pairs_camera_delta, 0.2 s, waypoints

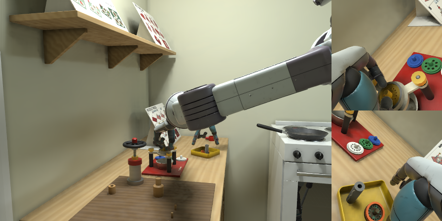R 236 191 1639, 1 99 12, -100 1 -3, 85, tips 22 -14 152, 21 129 153, 9 55 93. L -12 194 1349, -4 98 17, 73 15 -66, 11, tips 24 -36 133, 26 -79 135, 9 -55 88. Base. Camera 457, -1 -99 -12

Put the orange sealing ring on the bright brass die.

R: position x=+0 y=+0 z=+0 rotation rx=+0.3 ry=+0.2 rz=+0.3 grip=-1 thumb thumb_x=+0 thumb_y=+1 thumb_z=+0 index index_x=+0 index_y=+0 index_z=+0 middle middle_x=+0 middle_y=-1 middle_z=+0 | L: position x=+0 y=+0 z=+0 rotation rx=-0.2 ry=+0.1 rz=-0.7 grip=-1 thumb thumb_x=+0 thumb_y=-1 thumb_z=+0 index index_x=+0 index_y=+0 index_z=+0 middle middle_x=+0 middle_y=+0 middle_z=+4 | base forward=+0 left=+0 turn_left=+0.0
